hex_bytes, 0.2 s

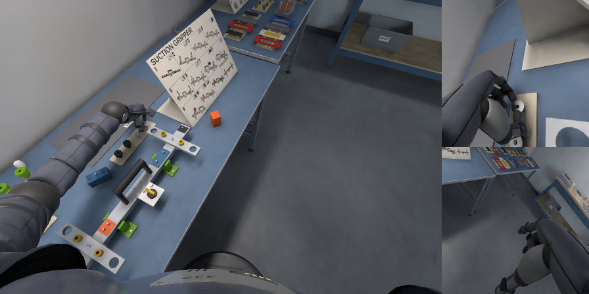R 482 293 179, 0 100 0, 9 0 100, 72, tips 15 -12 123, 15 105 124, 6 44 74, -10 40 67, -22 39 60. L -315 670 547, 0 100 3, 5 3 -100, 9, tips 18 -28 106, 18 -61 108, 6 -44 67, -10 -41 60, -21 -40 54. Base. Head 6 57. Camera 690, 0 84 55, 100 0 0

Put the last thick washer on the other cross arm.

8888C6A068087FF71C40E8008008008008008008008008008008008008008008008077F86BB800800800F06800800800800800800800800800800800800800800800800800800800800
